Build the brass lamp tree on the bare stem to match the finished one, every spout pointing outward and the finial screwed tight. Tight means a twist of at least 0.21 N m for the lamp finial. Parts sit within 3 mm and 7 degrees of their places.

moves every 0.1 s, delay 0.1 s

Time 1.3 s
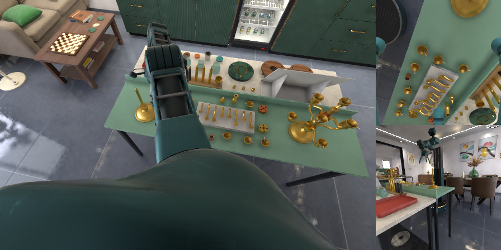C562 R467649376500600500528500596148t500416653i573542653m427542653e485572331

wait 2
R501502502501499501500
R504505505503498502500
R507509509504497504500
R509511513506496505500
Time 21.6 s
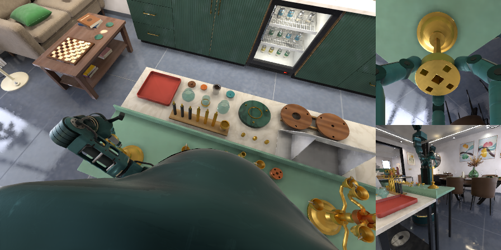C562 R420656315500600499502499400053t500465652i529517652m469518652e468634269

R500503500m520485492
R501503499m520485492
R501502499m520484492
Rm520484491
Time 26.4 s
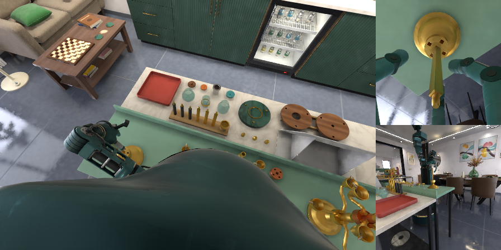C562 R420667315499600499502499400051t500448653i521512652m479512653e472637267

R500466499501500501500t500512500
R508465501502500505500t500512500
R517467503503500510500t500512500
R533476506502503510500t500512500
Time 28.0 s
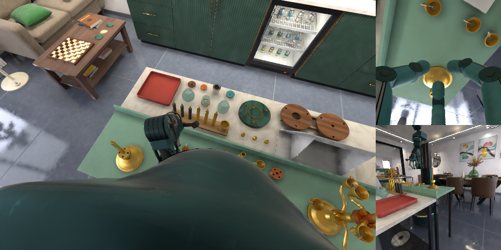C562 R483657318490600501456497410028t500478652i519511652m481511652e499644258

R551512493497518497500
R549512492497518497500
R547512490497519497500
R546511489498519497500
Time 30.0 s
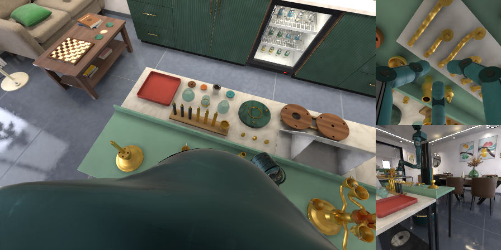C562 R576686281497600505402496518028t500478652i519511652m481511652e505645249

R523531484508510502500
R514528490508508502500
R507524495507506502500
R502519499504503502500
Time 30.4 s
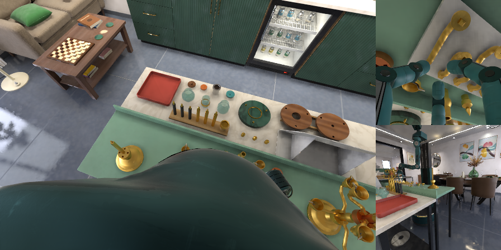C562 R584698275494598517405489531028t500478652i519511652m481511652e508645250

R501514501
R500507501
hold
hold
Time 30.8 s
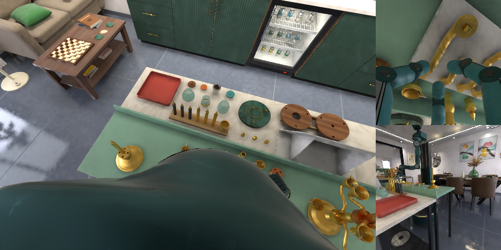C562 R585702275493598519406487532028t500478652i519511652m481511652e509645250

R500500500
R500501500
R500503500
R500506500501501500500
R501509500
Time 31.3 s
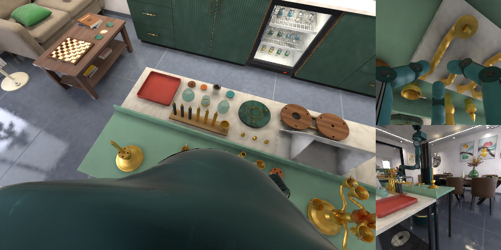C562 R585703275493598519406488532028t500478652i519511652m481511652e509645250

R501510500
R500510500
R500510500
R499508500
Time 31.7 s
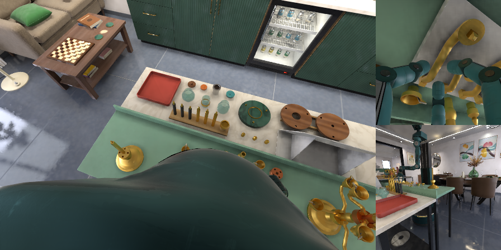C562 R585707275493598520406487533028t500478652i519511652m481511652e509645250

R500506500500501499500
hold
hold
hold
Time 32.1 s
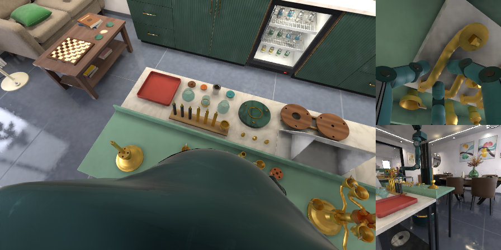C562 R585710275494598520407488533028t500478652i519511652m481511652e509645250

Rt500505500i496498500m504498500
hold
Rt500505500i496498500m504498500
Rt500505500i496498500m504498500
Rt500501500i496498500m504498500
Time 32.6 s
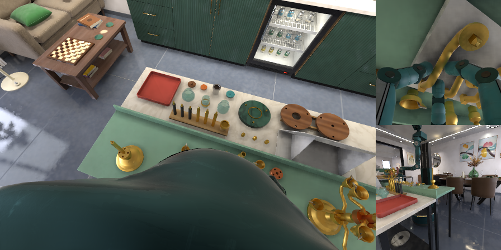C562 R585710275494598520407488533019t500482653i516509652m484509652e509645250

Rt500500499i500500501m505497500
Ri501500500m505497500
Rm506497499
Rt500506498i493496497m506497497
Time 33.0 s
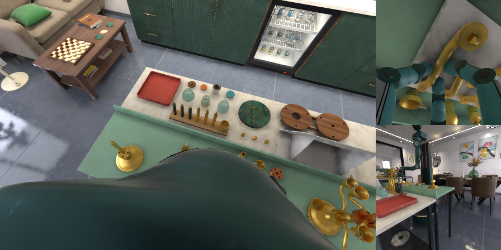C562 R585710275494598520407488533017t500482653i515509653m488507653e509645250

Rt500514494i483490491m515491490
Rt500521489i476486484m522487483
R500498500t500523487i479487485m522487482
R500496500t500524486i484490488m519488485
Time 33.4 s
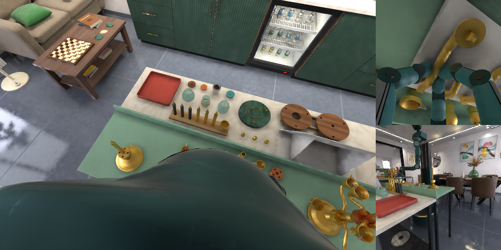C562 R585710275494598520407488533006t500482653i507504649m493504650e509645250

R501493500t500523488i486491490m517489487
R501491500i486490490m517488487
R500489500t500523487i486490490m516488488
R500489500i487490490m515488488
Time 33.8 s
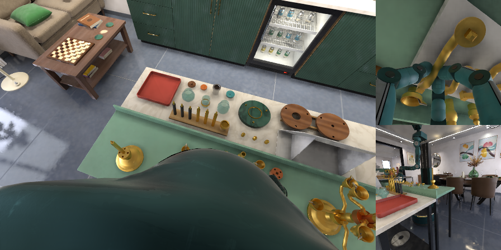C562 R585707275494598520407488534005t500482653i506504649m494503649e509645250

R500489500i487489490m515487488
R500490500i487489491m514487489
R499492500t500524487i487489491m513487489
Ri488488491m513487489
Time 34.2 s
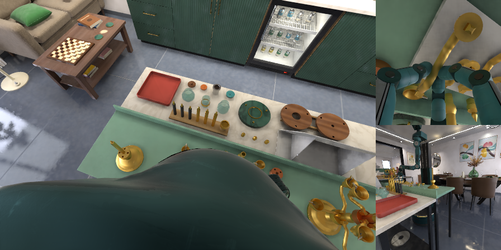C562 R585703275495598520407488533004t500482653i507504649m495503649e508645250

Rt500524486i488488490m512486489
R500500500i488487490m512486489
Rt500525485i488487490m512486489
Rt500512493i481489486m519489485
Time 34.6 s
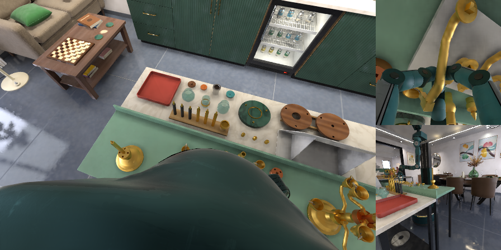C562 R585702275494598520407488533000t500493648i506504649m495503649e508645250

hold
hold
hold
R500501500500499501500
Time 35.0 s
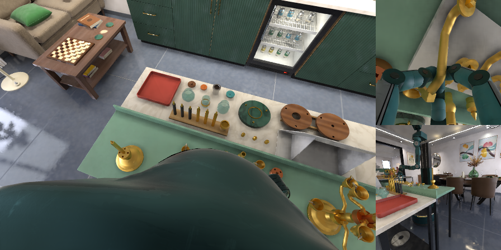C562 R585702275494598520407488533000t500492648i506503648m495503649e508645250

R500501501499499501500
R500501501498500502500
R501501501497500502500
R501502502497499503500
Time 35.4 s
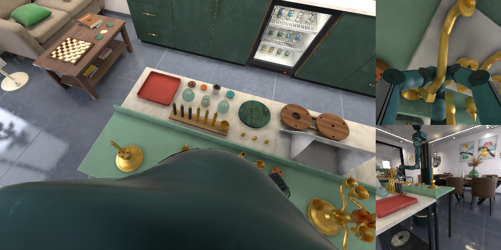C562 R585703275492598518407487533000t500492648i506503648m495503649e510645250

R501502503496499503500
R500502502496499504500
R500502502496499504500
R501502502496499504500
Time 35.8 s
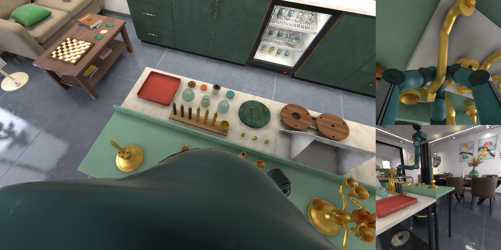C562 R585704276487598513407484532000t500492648i506503648m495503649e513644252

R501503502496499504500
R501503502496499503500
R500503502496499503500
R501502502496499503500
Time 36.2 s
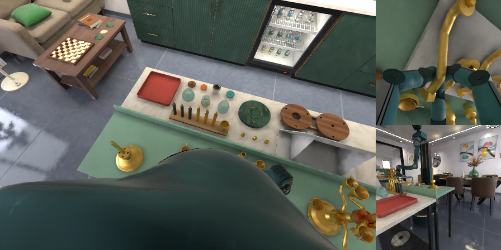C562 R585705277482598506407481532000t500492648i506503648m495503649e517644254

R501501501497500503500
R500501501498500502500
R500501501499500502500
hold
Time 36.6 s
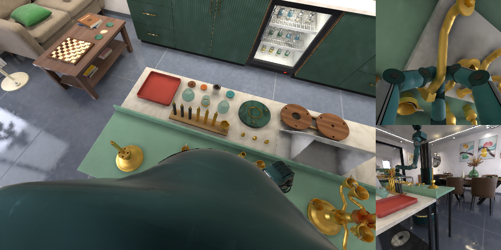C562 R585706277478598503408479532000t500492648i506503648m495503649e520643256

hold
hold
R500500500499500501500
R501500501
R501500501499499502500
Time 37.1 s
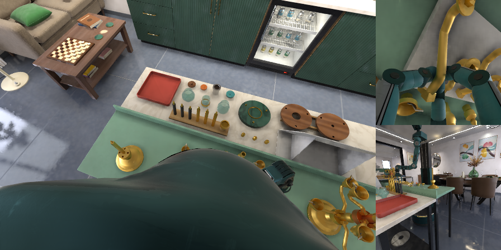C562 R585706277477597502408478533000t500492648i506503648m495503649e521643256

R501501501499499503500
R501501501498499504500
R501501502497499504500
R501501502497499505500
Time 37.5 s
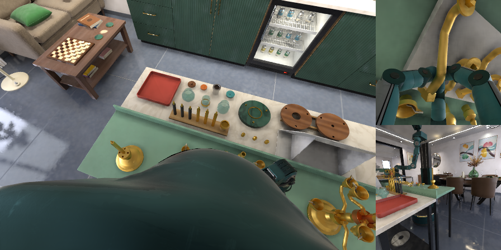C562 R585707277473596500409475532000t500492648i506503648m495503649e524642257

R501502501498500505500
R501502501498500505500
R500502501498500505500
R501501501498499505500
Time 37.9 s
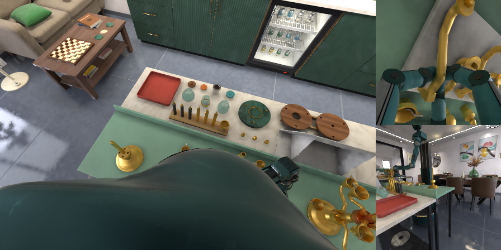C562 R586708278466594496411469532000t500492648i506503648m495503649e529640260

R501502501498499505500
R501502502498500504500
R500502502498500504500
R501501501498500503500
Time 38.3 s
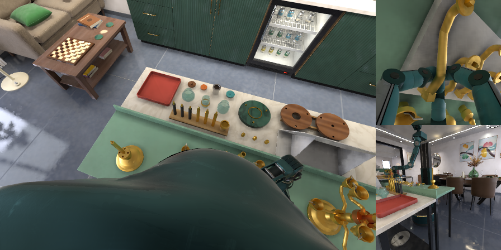C562 R586709278460591493413464533000t500492648i506503648m495503649e534638262

R500500500498500503500
R500500500499500502500
R500501500499500502500
hold
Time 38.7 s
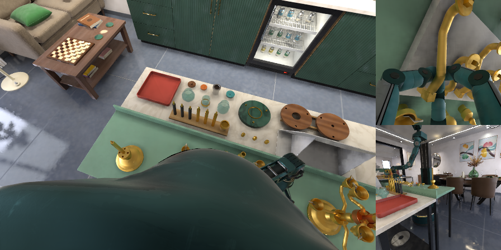C562 R586709279456589491414461534000t500492648i506503648m495503649e537636263

hold
hold
hold
R500500501499500501500
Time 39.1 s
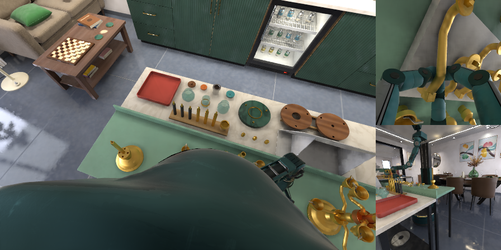C562 R586709279455589490415460534000t500492648i506503648m495503649e538636264

hold
R500500501499500501500
R500501501498500501500
R500501501498500501500
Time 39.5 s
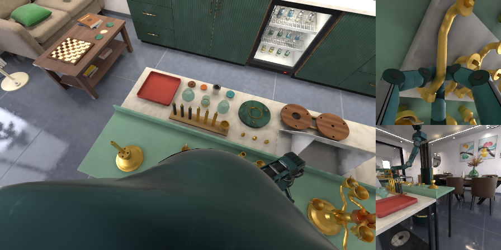C562 R586709279454588489415460534000t500492648i506503648m495503649e539635265

R500501501498500501500
R500501500
R500501500499500501500
R500501500498500501500
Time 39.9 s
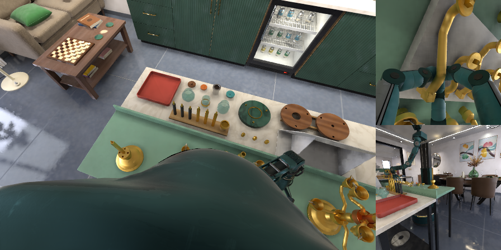C562 R586710279453587487416460535000t500492648i506503648m495503649e541634266

R500501500
R500501501498500500500
R500501501498500500500
R500501501498500501500
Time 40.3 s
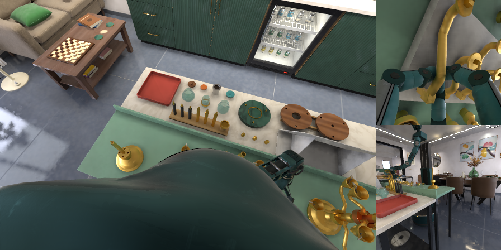C562 R586710279452586484416460537000t500492648i506503648m495503649e542633267

R500501500
R501501500t500496504i502501504m499501503
R500501500499500500500
R500500500t500499503i501500503
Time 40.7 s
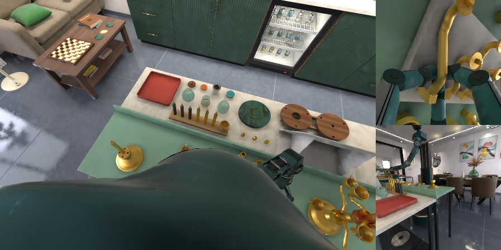C562 R586711279451586483416459537001t500490651i507504651m493504651e543632268

Rt500502502i497498501m503498501
Rt500503501i496497500
Rt500504500
R499499500t500507497i490494494m510494494
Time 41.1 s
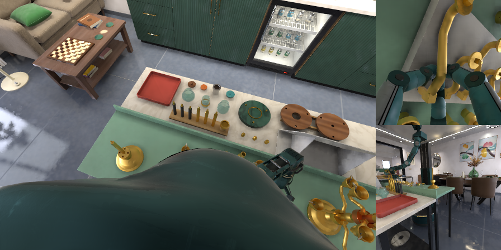C562 R586710279451586483416460537000t500492653i507504654m493504654e544632268

R499498500t500515492i480488486m520488486
R499497500t500522486i472484477m528484477
R500496500t500522486i472484477m528484477
R500496500m528484477
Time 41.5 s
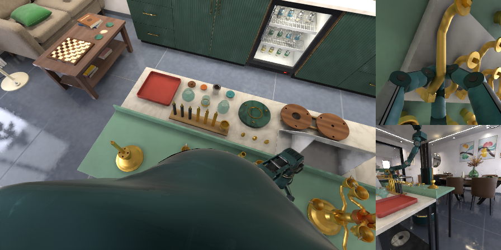C562 R586709279451585483416460537000t500494652i506503653m495503653e543632268

R500496500t500518489i476486482m525486481
R500497500500501500500
R500499500500502500500
R500499500500503500500t500513493i482490488m518490488
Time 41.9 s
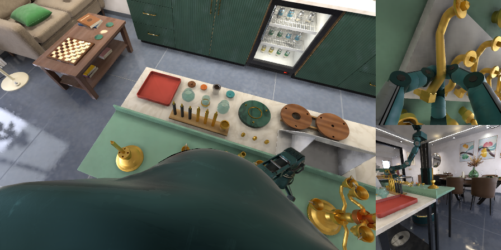C562 R586708279451586483417460538000t500493652i506503653m494503653e542633268

R499500500500503500500t500510495i486492491m515492491
R499500500500503500500
R498500499500503500500
R499499499500503500500
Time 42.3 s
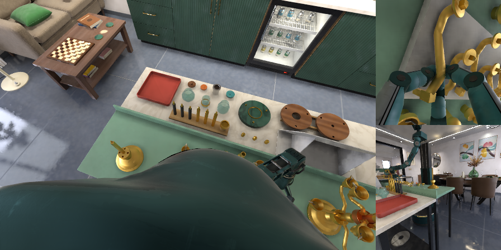C562 R585708279450586485418460542000t500493653i506503653m494503654e543633268

R499499500500502500500
R499499500500502500500
R499500500
R499500500500501500500
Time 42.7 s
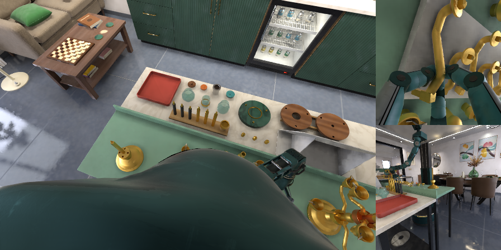C562 R585708279450586487420460544000t500493653i506503653m494503654e543633267

R500500500
hold
hold
hold
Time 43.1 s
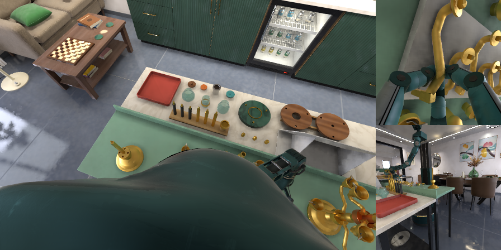C562 R585708279450586487420460545000t500493653i506503653m494503654e543633267

R500499500
Re498508499
Re496516498
Re495521498
Re496520498
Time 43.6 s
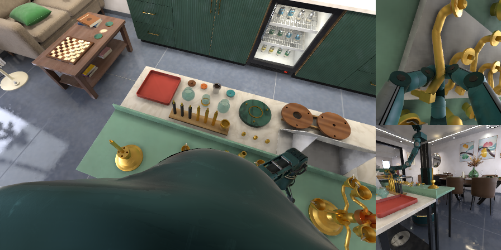C562 R585705279450586487420460545000t500493653i506503653m494503654e542632267

Re497520499
Re498518499
Re499515499
R500500500
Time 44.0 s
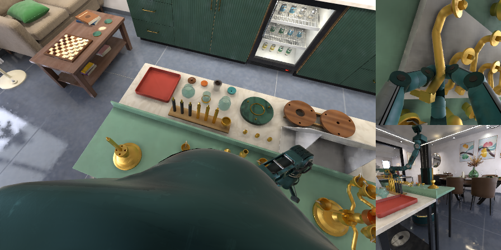C562 R585698279450586487420460544000t500493653i506503653m494503654e540633266

Re500504500
hold
hold
hold
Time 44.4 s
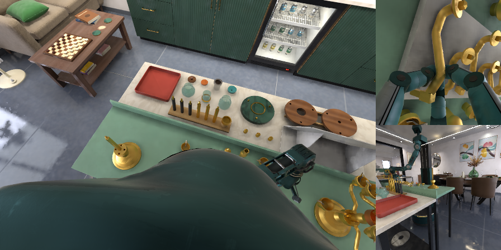C562 R585696279450586487420460544000t500493653i506503653m494503654e540634266

R500500500500500502500
R499500500501499503500
R499501500501498504500
R499501500501498505500
